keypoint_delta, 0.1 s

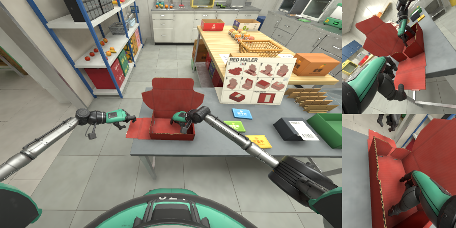R 39 569 371, -1 100 2, -77 -2 64, 64, tips 14 -9 124, 14 96 126, 6 45 63, -11 43 56, -22 42 51. L -236 541 371, 29 94 19, -87 34 -36, 27, tips 16 -18 107, 16 -77 108, 6 -43 74, -10 -40 66, -21 -39 60. Base. Head 0 47. Camera 584, 0 77 64, 100 0 0

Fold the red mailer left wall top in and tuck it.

R503521499491498506514501487t502517503i501487502m500499501r500500500l500500500 L491513503509498509520490496t500501500i500500500m500500501r500500500l500500500
